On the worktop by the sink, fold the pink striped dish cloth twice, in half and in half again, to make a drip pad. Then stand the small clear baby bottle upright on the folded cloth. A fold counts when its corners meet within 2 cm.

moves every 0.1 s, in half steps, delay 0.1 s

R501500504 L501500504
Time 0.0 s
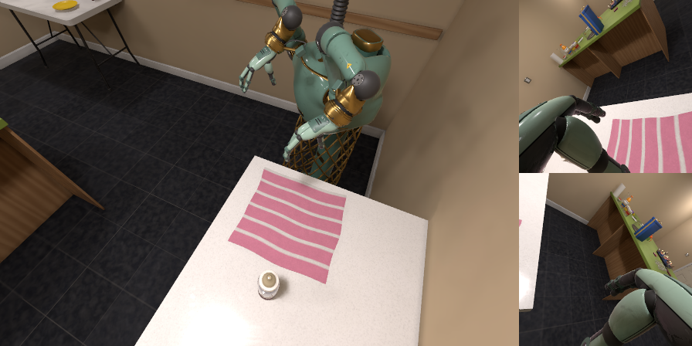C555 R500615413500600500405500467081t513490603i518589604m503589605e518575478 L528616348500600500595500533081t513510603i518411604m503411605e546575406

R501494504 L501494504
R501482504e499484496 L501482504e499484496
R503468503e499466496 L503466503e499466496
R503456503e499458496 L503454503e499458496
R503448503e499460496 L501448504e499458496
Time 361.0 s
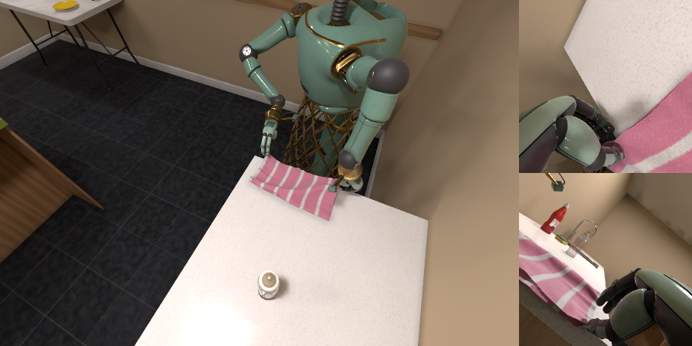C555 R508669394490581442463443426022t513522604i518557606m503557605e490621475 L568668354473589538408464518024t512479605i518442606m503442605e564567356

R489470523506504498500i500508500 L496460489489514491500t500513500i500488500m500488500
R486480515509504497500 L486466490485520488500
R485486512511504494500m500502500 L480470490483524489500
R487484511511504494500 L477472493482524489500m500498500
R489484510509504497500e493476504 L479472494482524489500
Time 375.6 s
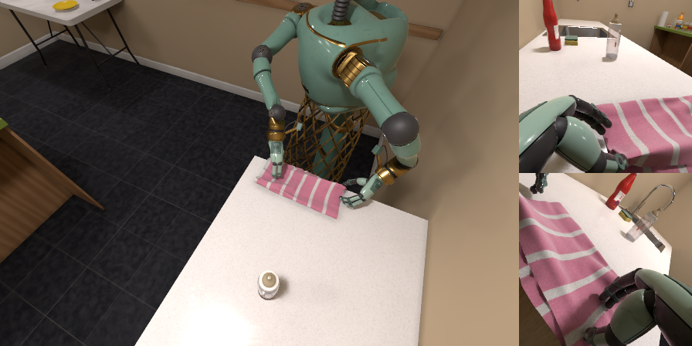C555 R517675375507600496484497401037t511514604i518564605m503564605e502611450 L569670349433565536536486592038t512486604i518435605m504435605e582597348

Rt501498501 L499498503496516527500
Rt501498501m500500499 L499500503496512520500t500500501
L499500503498506511500
hold
Rt502498500
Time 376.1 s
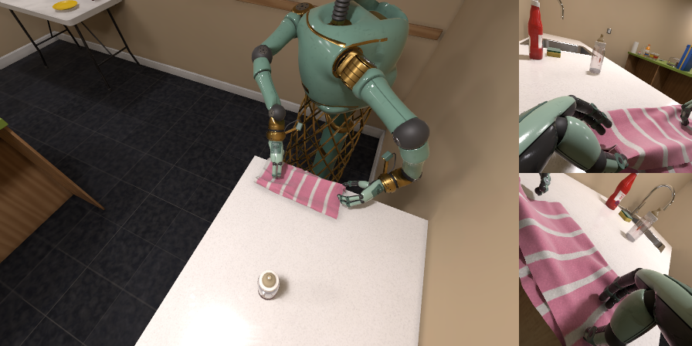C555 R517675375507600496484497401036t512515605i518564605m503563605e502611450 L569669350426553542547497588038t512486605i518435605m504435605e589601349

Rm500500501
Lt500500499
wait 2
R503508503t502498501
hold
Rm500501500
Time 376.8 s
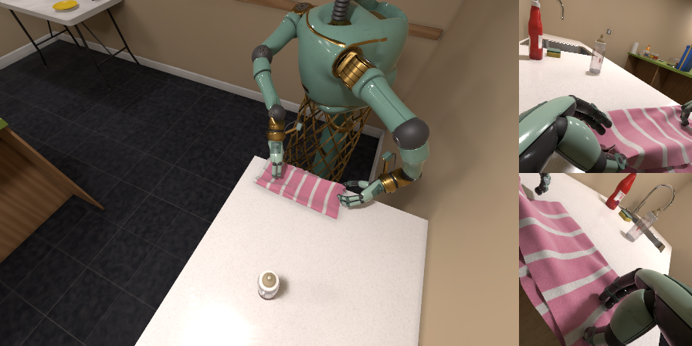C555 R517675375507600496484497401037t512514604i518564605m503563605e502611450 L569669350426553541547497588038t512486604i518435605m504435605e589601349

hold
hold
R503510503
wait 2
L504498501
L508498497
R501508504 L508498497
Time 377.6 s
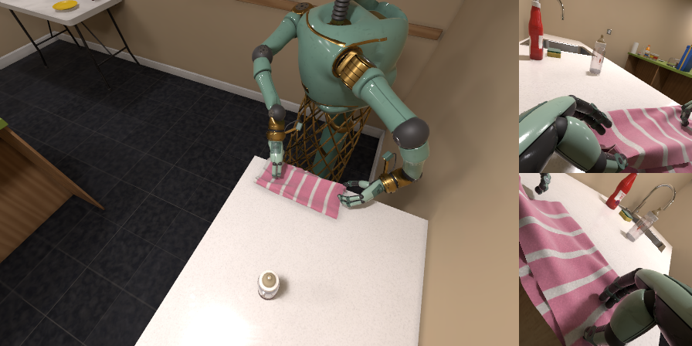C555 R517675375507600496484497401037t512515605i518564605m503564605e503611450 L569669349426553541547497588038t512486604i518435605m504435605e589601349

L510498499
Rt503498500 L510498499
L510498499
Rt501498500 L512498498
Rt499497501 L509498497t499501501
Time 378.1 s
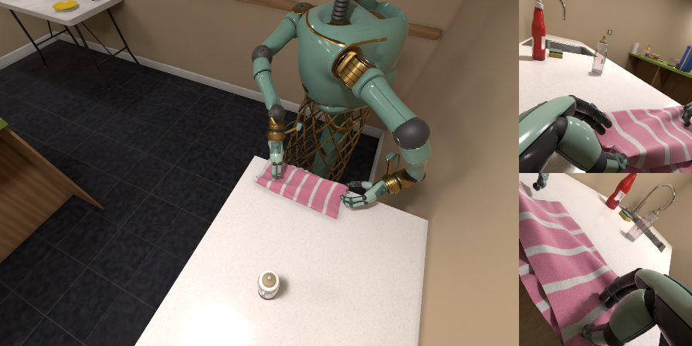C555 R517675375507600496484497401036t516516604i518564605m503564605e503611450 L572669348426553541547497588038t513486604i518435605m504435605e590602350

R501508504t497497501 L506498500
Rt496497501 L504498501
Rt496497500
R501510504t495496500 Lt498499499
Rt494496500
R499508504t494496500 Lt497499499
Rt494496500
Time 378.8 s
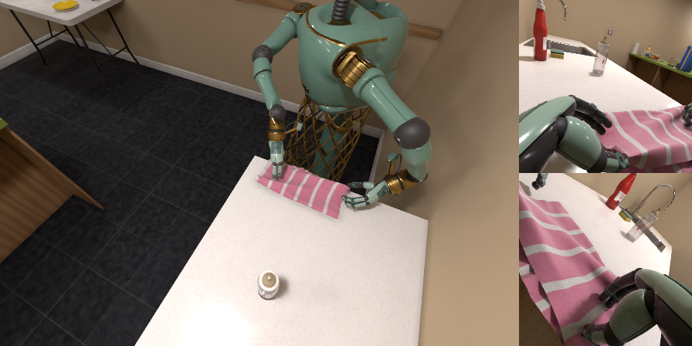C555 R517675375507600496484497401036t515516604i518564605m503564605e503611450 L572669348426553541547497588038t514486605i518435605m504435605e590602350

Rt493496500
L501498504
R499510504t493496500 L494500506
Rt492496500 L484502510t497500499
R498510505 L479506512496502495500
L479508512492504488500t498500500
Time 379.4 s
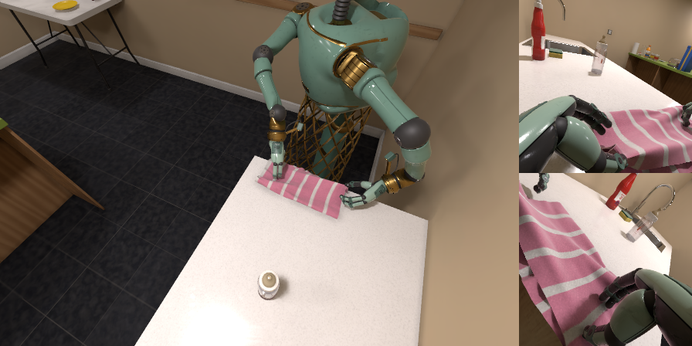C555 R517675375507600496484497401036t513515604i518564605m503564605e503611450 L570669349426554541547497588038t512486604i518435605m504435605e589601350

L480508511490502484500t500500501
L484508510492500484500t502505500i500496500m500495500
L485506499t502511500i500489500m500489500
L485504488499500496500t501504500i500497500m500496500
L488502483t501509500i500492500m500492500
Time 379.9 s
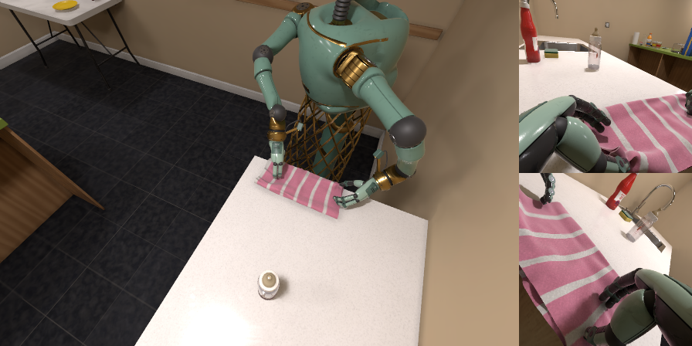C555 R517675375507600496484497401036t512515604i518564605m503564605e503611450 L566672350433564538547497588051t512492604i518429605m503429605e584598348

Rt496496500 L488500483t500503500i500497500m500497500
Rm500499500 L489500487t500511500i500489500m500489500
L491500492t500515499i500488500m500485500
L495500498
Rt497497501 Li500493499
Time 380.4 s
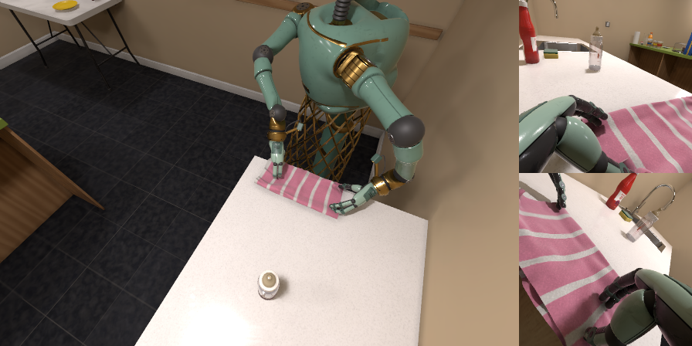C555 R517675375507600496484497401037t512515604i518564605m503563605e503611450 L564672346433564538547497588078t512506604i518415605m503415606e583598348

hold
hold
Rt497497500
Rm500501500
R498510505t498496500
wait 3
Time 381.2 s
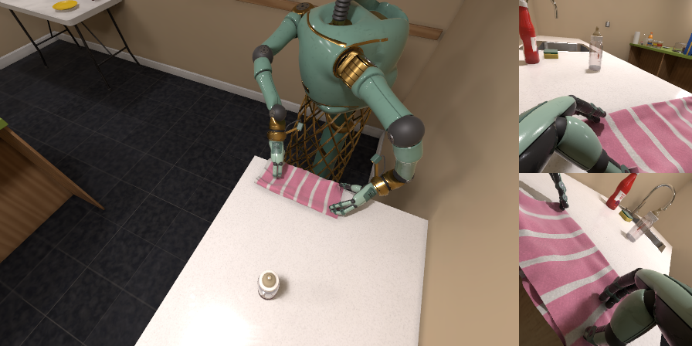C555 R517675375507600496484497401036t512515604i518564605m503564605e502611450 L564672346433564538547497588081t513510603i518412605m503411605e583598348

hold
L499498503500502500500
L497498503
R498508505t498496500
hold
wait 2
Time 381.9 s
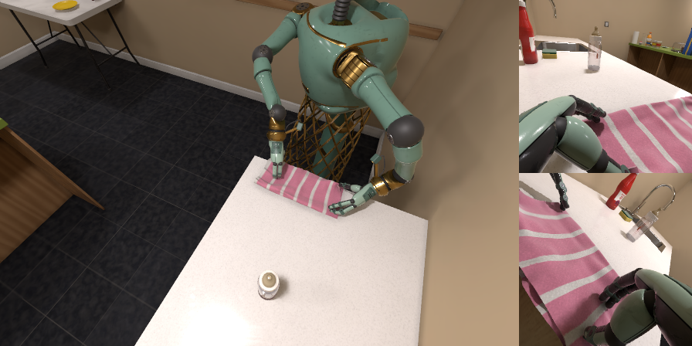C555 R517675375507600496484497401037t513515604i518564605m503564605e502611450 L563672346434564539548497588081t513510603i518412605m503411605e582597348

L503494501
R499510504 L506488500
L508484499
R498508505t498497501 L506484500
hold
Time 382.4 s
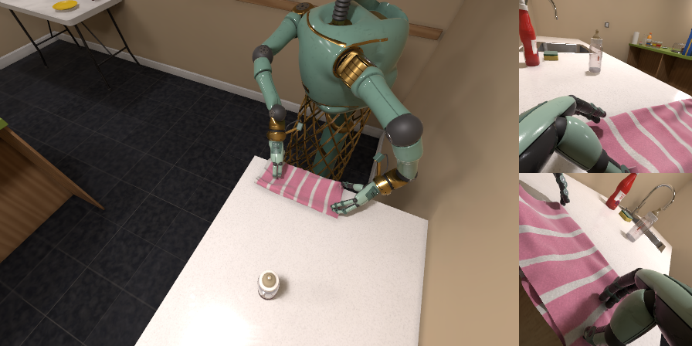C555 R517675375507600496484497401037t513515604i518564605m503564605e502611450 L565669345434564539548497588081t513510603i518412605m503411605e581596347

L501498502
R499510504
hold
L499500503
R499508504 L491504503496508499500
L485506505493518498500
L482504508488526496500
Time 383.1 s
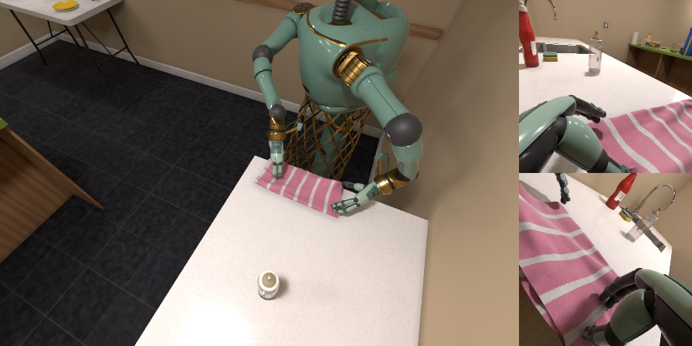C555 R517675375507600496484497401036t513515605i518564605m503564605e502611450 L564669345435565539550498587081t513510603i518412605m503411605e580596347

R498510505 L483502512484530495500
L486498513482530496500
Rt498497500 L489494512482528496500
R499508504 L489492512482528496500
L489494512481528494500
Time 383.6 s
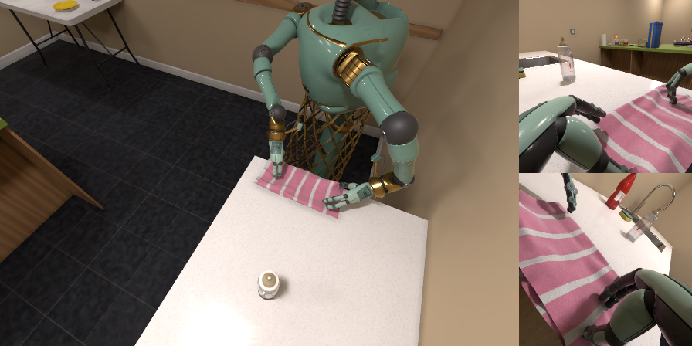C555 R517675375507600496484497401036t513515605i518564605m503564605e502611450 L561670348449573545571507570081t513510603i518412605m503410605e577594347

Rt497496500 L489494512480528496500
R499510504 L492492513479528501500
L494490515479526505500
R499508504 L495492516477524508500
L495492516477524508500
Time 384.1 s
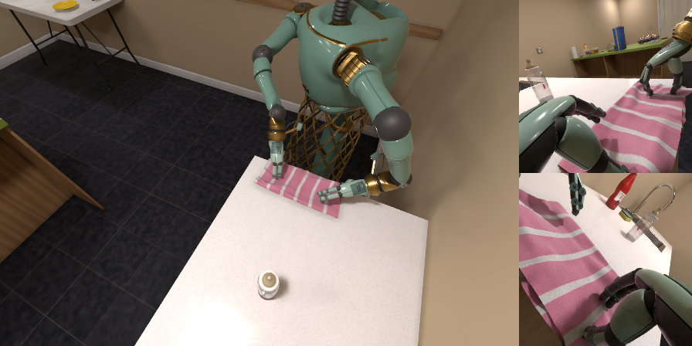C555 R517675375507600496484497401037t513515604i518564605m503564605e502611450 L559668350461583541587517547081t513510603i518412605m503410605e572591347

L497492516477524508500
L499492515478524510500
L501492515479524513500
R500510506 L501492516480524515500
Rt497497500 L501492516480522515500
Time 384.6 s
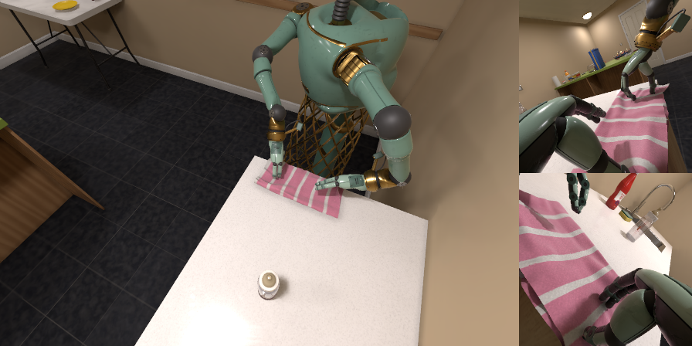C555 R517675375507600496484497401037t513515604i518564605m503564605e503611450 L558666354462587531592533521081t513510603i518412605m503410605e572590347

L503494514483518512500
Rt498497500 L501494510489514510500
L504496505496508506500
L506498500
Rm500499500 L508500499
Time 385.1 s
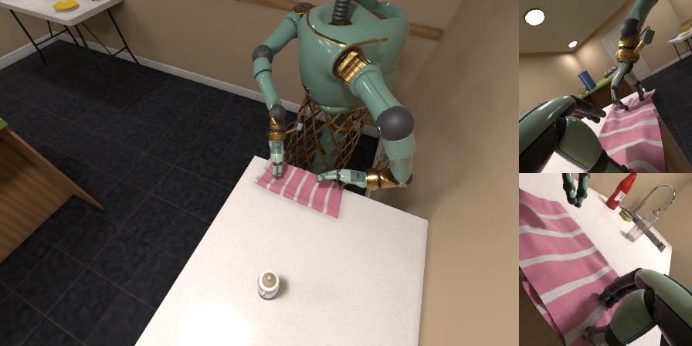C555 R517675375507600496484497401036t513515604i518564605m503564605e502611450 L558665356457586526590544502081t513510603i518412605m503410605e574591347

L508500499
L508498499
L508498499
L508498497
L508498497
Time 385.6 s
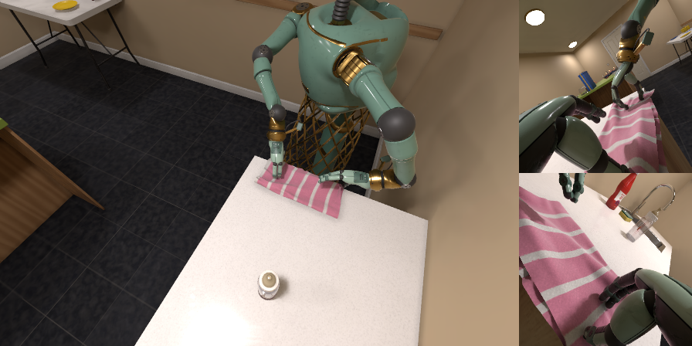C555 R517675375507600496484497401036t513515604i518564605m503564605e502611450 L560664355457586526590544502081t513510604i518412605m503410605e574592347

Rt498498501 L506500500t500502499
hold
Lt499504499
hold
R499510503t497497501 Lt499504499
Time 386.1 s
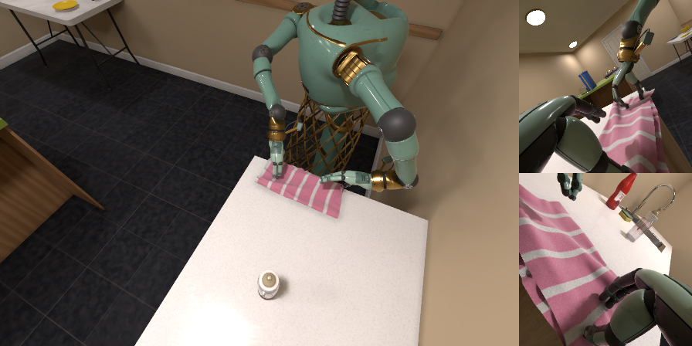C555 R517675375507600496484497401035t513516604i518564605m503564605e502611450 L561664354457586526590544503081t513509604i518412605m503410605e575592347

Lt499504498
hold
R499510504t497497500 Lt499505498
R499508504
Lt498505498
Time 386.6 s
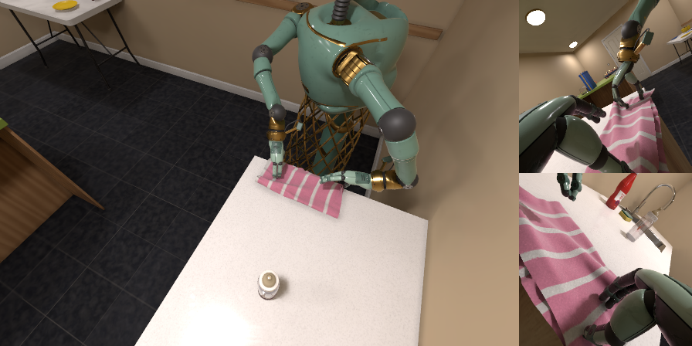C555 R517675375507600496484497401035t513516605i518564605m503563605e503611450 L561664354457586526590544503081t514509604i518412605m503410605e575592347

Rt497496500 Lt498505498
L507498502t498505498
L510498499
L512498498t498506498
R499508504 L512500498
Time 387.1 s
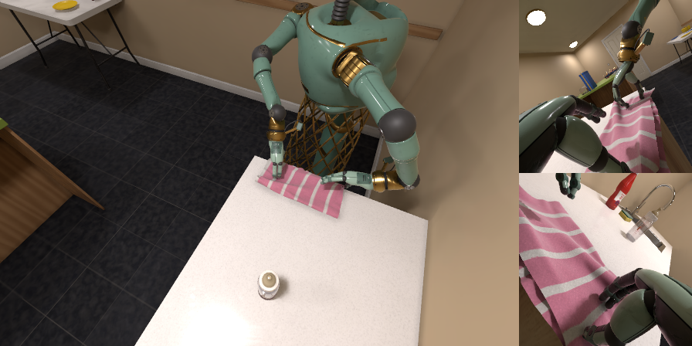C555 R517675375507600496484497401036t513515604i518564605m503563605e503611450 L563664354456586526590544503081t513508604i518412605m503410605e576593347

L512500498t498508497
R499510504 L510498499t499502499
L508498499t501497501
Rm500501500 L508500499
R498508505
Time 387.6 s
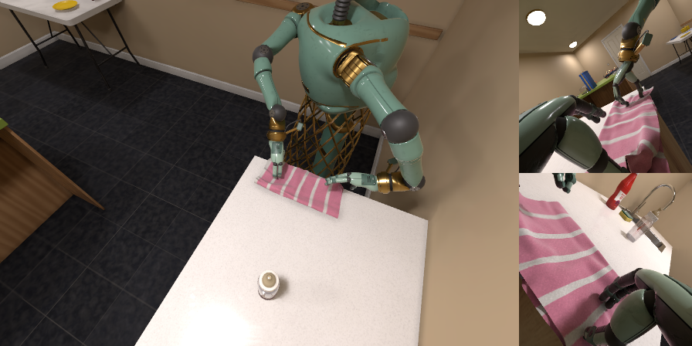C555 R517675375507600496484497401036t512515604i518564605m503563605e503611450 L565664353457586526590544502081t512513602i518412605m503410605e577593347

hold
hold
R498510505
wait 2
L506488498501492496500
L513476495505482490500
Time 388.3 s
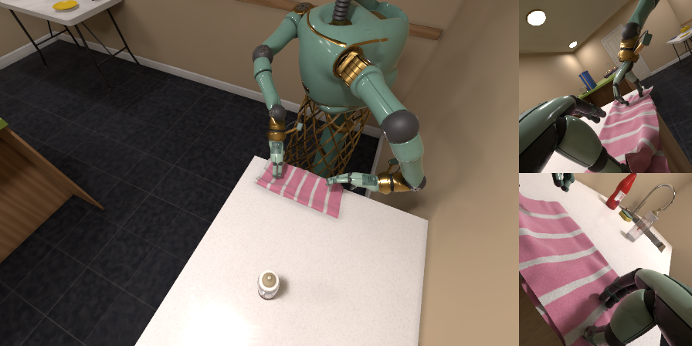C555 R517675375507600496484497401036t513515604i518564605m503564605e502611450 L566664352457586526590544503081t513511603i518412605m503410605e577593347

R499508504 L515472495508476487500
L517472494508472487500t500494502i500504501m500504500
L517478494506470487500t500486502i500512501m500512500
L516486492504470488500t500487501i500511500m500512500e499484503
L514492493502468489500t500490500m500511500e508482504
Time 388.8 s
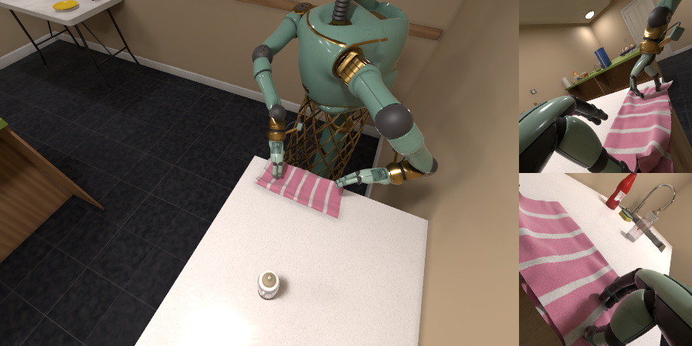C555 R517675375507600496484497401036t513515604i518564605m503564605e502611450 L571657350462590521591532528070t513502605i518421607m503418605e572589347

L514498493502468489500t500499499i500500499m500505500
L514502491502468489500t499500500i500500499m500501500
L511502490501468491500t500494500i500505500m500503500
R498510505 L512500492501468491500t500498500i500502500m500501500
Rt498497500 L512502492501468489500t500493500i500504501m500503500
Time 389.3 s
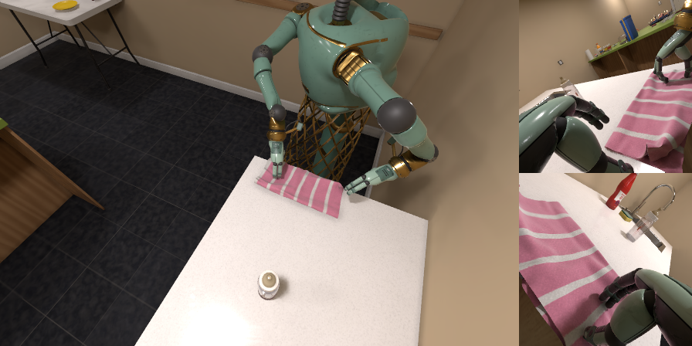C555 R517675375507600496484497401036t513515604i518564605m503564605e502611450 L575657346466593511579521558055t513494605i518427605m503426605e572586348

R498508505 L512502492501470489500t500502500i500499500m500499500
L510502492503470490500m500499500
L508500493501476491500i500498500m500499500
Rt498497501 L507500496500482494500
R499508504
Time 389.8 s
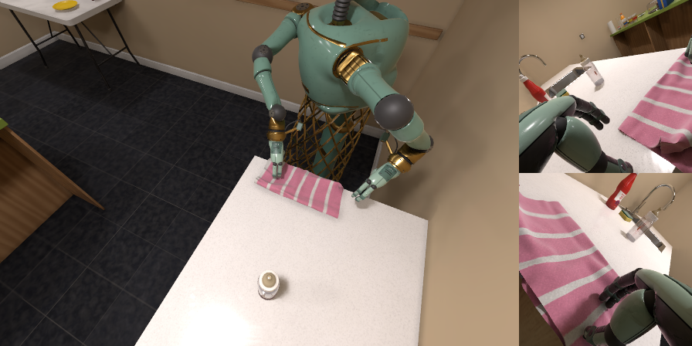C555 R517675375507600496484497401036t513515604i518564605m503564605e502611450 L578658343472596505565515575057t513495605i518426605m503426605e570584348

Rm500499500
L501500502500500500500
Rt497497500
Lt500502500i500498500m500498500
L496502501501506504500t500510500i500490500m500490500
Rm500501500 L489506498503514509500t500515499i500485499m500485500
L485510493503520514500
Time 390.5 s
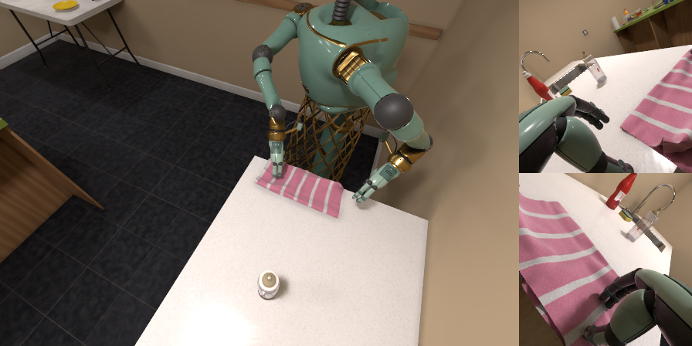C555 R517675375507600496484497401036t513515604i518564605m503563605e502611450 L577658343471595507565515575069t513501605i518419606m503420605e570584348

L482510491504522518500
L480512492505526520500
L480512492505526521500
L480512490505526521500
L480512490505526520500
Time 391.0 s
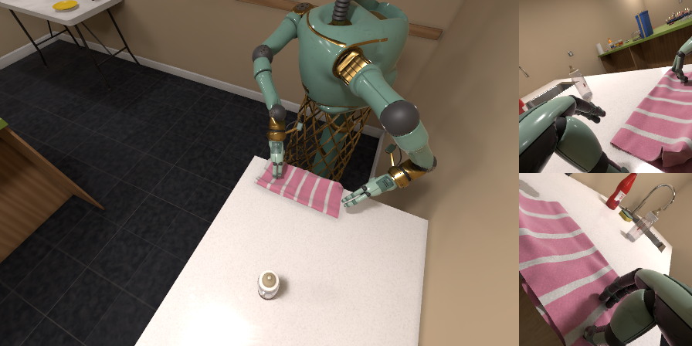C555 R517675375507600496484497401036t513515604i518564605m503564605e502611450 L572661341458589518576523561081t513510603i518411604m503411605e575588347

L477518495503522516500
L472526505502516512500
Rt498497501 L470532512501508508500
L474532515
L481522513
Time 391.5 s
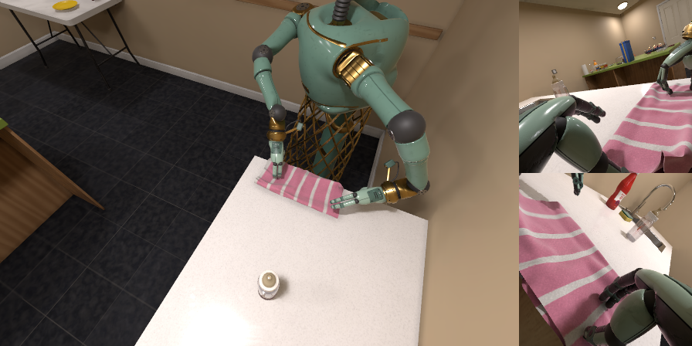C555 R517675375507600496484497401036t513515604i518564605m503564605e502611450 L565667340450582529582533548081t513510603i518411604m503411605e582594348

hold
hold
Rt498496500
L501500502500502500500
hold
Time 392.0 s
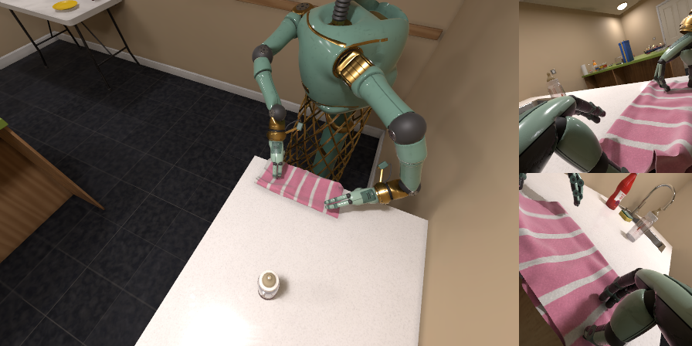C555 R517675375507600496484497401036t513515605i518564605m503564605e502611450 L563670342450582529582533548081t513510603i518411604m503411605e583596348

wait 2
Rt498496500
L496500508
L490500514
L485500518
L485500518
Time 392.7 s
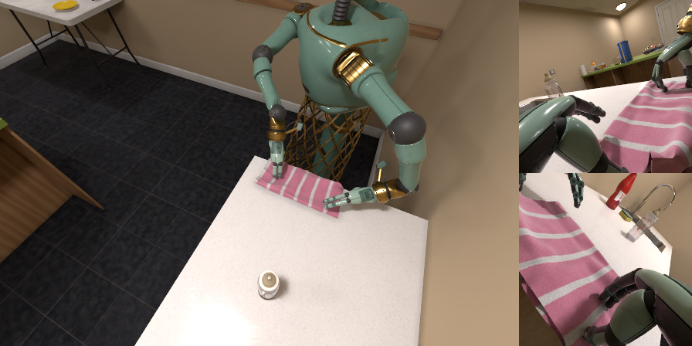C555 R517675375507600496484497401037t513515604i518564605m503564605e502611450 L561670344451582529582533547081t513510603i518411604m503411605e582595348

L488502521
L493502523
L500500523
L506498523
L508498523
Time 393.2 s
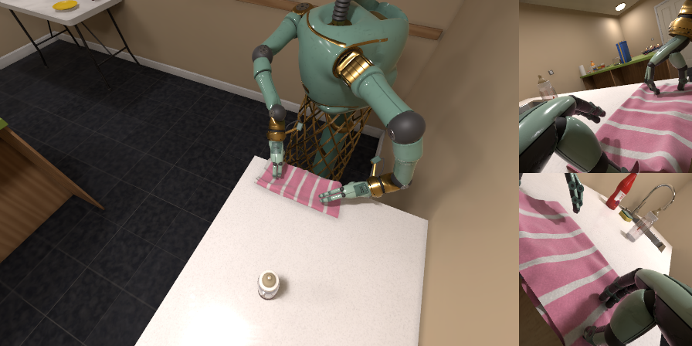C555 R517675375507600496484497401037t513515604i518564605m503564605e502611450 L560670349451582529582533547081t513510603i518411604m503411605e582595348

Rt498497500 L510498524
L509498520
hold
hold
hold
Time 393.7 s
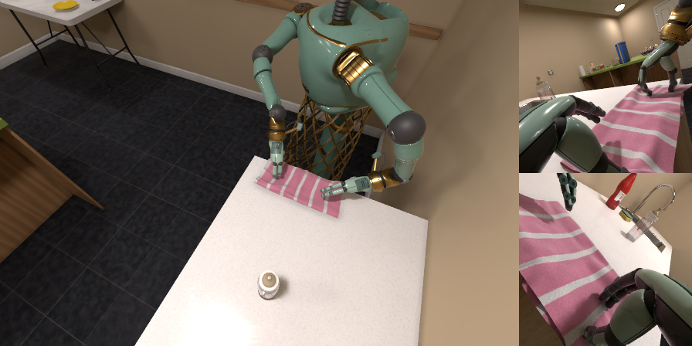C555 R517675375507600496484497401037t513515604i518564605m503564605e502611450 L561670352451582529582533547081t513510603i518411604m503411605e582595348

Rt497497501
hold
Rm500499501
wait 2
L513502508
Rm500500499 L527502512
L536500507
L539496497
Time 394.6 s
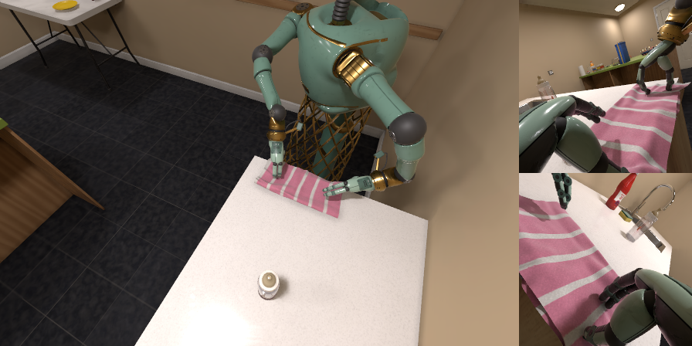C555 R517675375507600496484497401036t513515605i518564605m503563606e502611450 L564670353450582529582533547081t513510603i518411604m503411605e583596348

L536488488
Rt498497500 L530482483
L525478481
L522476478
L520474478
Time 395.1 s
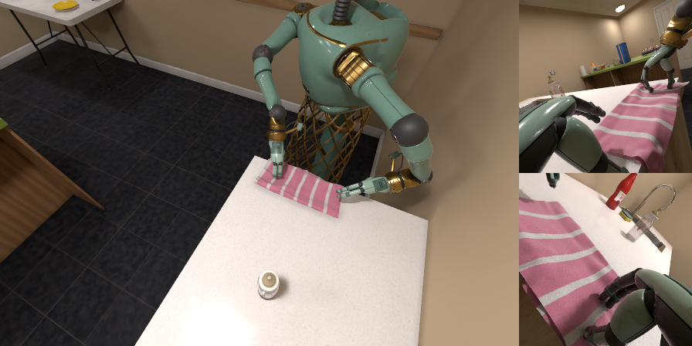C555 R517675375507600496484497401036t512515604i518564605m503563605e502611450 L574666349451582529582533547081t513510603i518411604m503411605e584597348

L518478483
L512486492
L504496499
hold
hold
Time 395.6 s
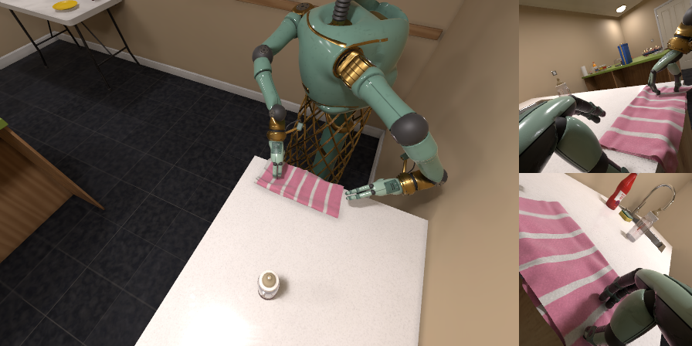C555 R517675375507600496484497401036t512515604i518564605m503563605e502611450 L578662345451582529582533547081t513510603i518411604m503411605e584596348

hold
hold
hold
hold
Rt499497501
hold
hold
hold
hold
Rt498496500
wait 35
Rt497496501
hold
hold
hold
Rt498496500
hold
hold
hold
hold
Rt498495500
hold
hold
hold
hold
R498510505
hold
Rt498496500
hold
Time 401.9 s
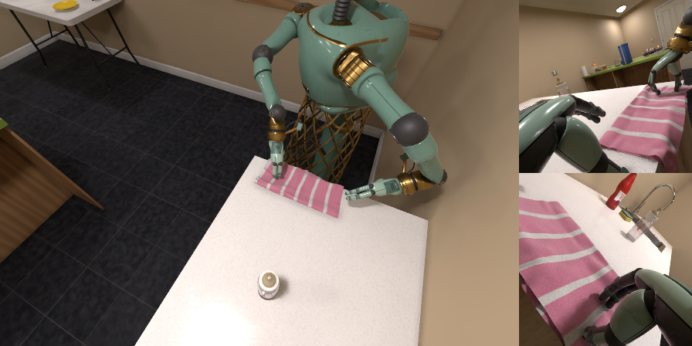C555 R517675375507600496484497401036t513515604i518564605m503563605e502611450 L578662345451582529582533547081t513510603i518411604m503411605e584596348

hold
Rt498496501
hold
hold
hold
hold
Rt498496500
hold
hold
hold
hold
hold
hold
Rt497497501
hold
hold
hold
hold
hold
hold
hold
hold
hold
hold
Rt498496500
hold
hold
hold
hold
hold
hold
Rt498496501
R499508504
hold
hold
hold
hold
hold
hold
hold
hold
hold
Rt499496500
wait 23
Rt498496501
L499498503
R499492504e501508502 L489486504495506498500
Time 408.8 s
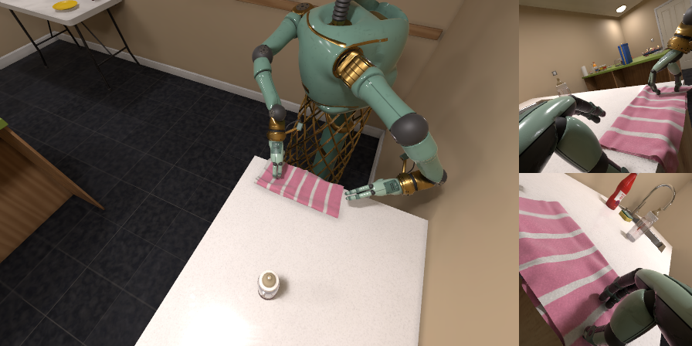C555 R517675375507600496484497401036t513515604i518564605m503563605e502611450 L578662345451582529582533547081t513510603i518411604m503411605e584596348

R499468504t498494500i500502500m500502500e492502509 L474470505492512494500
R494450508494496502500t500489499i500510500m500511500e482486515 L458462506489518491500
R487446517492492503500t501487499i500515500m500516500 L446462510486522490500
R477456525487484505500t501490500 L439474513484524491500e446448508
R469472532481478506500t501495500m500507500 L435488514484524491500e456450513
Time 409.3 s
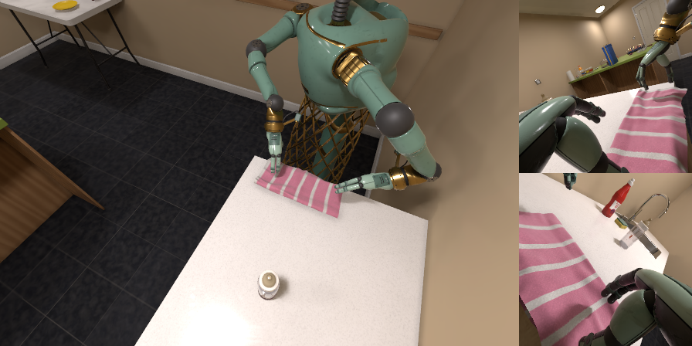C555 R514665377506600492489493401061t512502604i518576606m503575605e498608454 L567655346461588527590530531081t513510603i518411604m503411605e572588347

R464480538479474507500 L434494512484524491500e450462515
R462484538481472506500 L434498512483524489500
R462486536480474505500 L432500513483524489500
R466488535479474505500t500498500i500502500m500502500e487442517 L431498513484524491500
R465488533479474507500t500490499i500510499m500510500e507408485 L429498516484522491500e441474533
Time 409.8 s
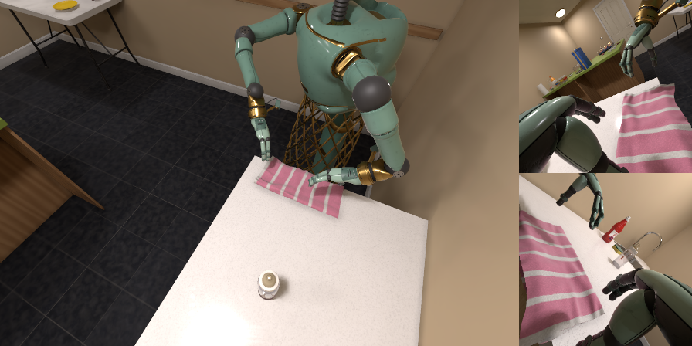C555 R503660385504596474514473405067t513499605i518579605m503579605e488604468 L549654348477595520597523505081t513510603i518411604m503411605e557576352

R457488536479476507500 L429500520483522489500
R454488539477476508500 L424500526483524489500
R462492543480472505500 L420500532482526489500
R463496540482474504500m500501500 L421500535484524491500
R466498535483476506500 L429500533487520492500e447494554
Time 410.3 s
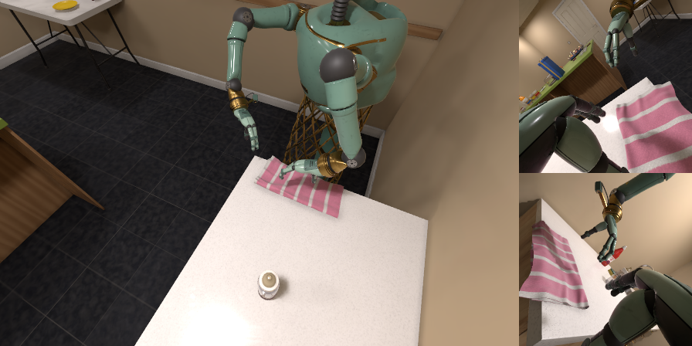C555 R491657394507590456538457418081t513490603i518589604m503589605e488590468 L528655354491599508597510480081t513510603i518411604m503411605e541568364

R474498528485482505500 L441500526487516494500
R482498521489486504500 L457502521490514495500
R492500513494492502500 L477500512495508498500
R500500506
hold
